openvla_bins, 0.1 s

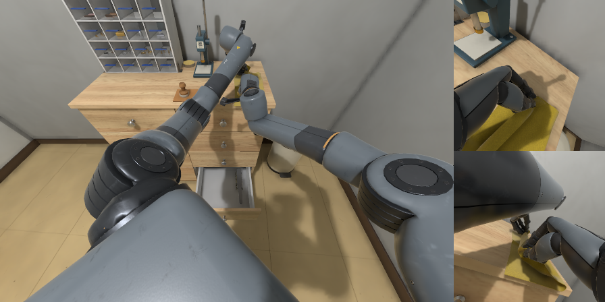R 64 -247 633, -8 -2 100, 16 -99 -1, 0, tips 16 40 124, 24 52 125, 6 53 125, -12 46 121. L 87 -424 774, 71 16 69, 66 21 -73, 0, tips 16 -38 124, 24 -52 125, 6 -51 125, -13 -48 121. Camera 1162, 0 -63 -78

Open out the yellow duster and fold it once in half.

127 129 129 128 127 125 1 128 128 128 128 128 128 128 128 128 128 128 128 127 128 129 129 128 129 0 128 128 128 128 128 128 128 128 128 128 128 128
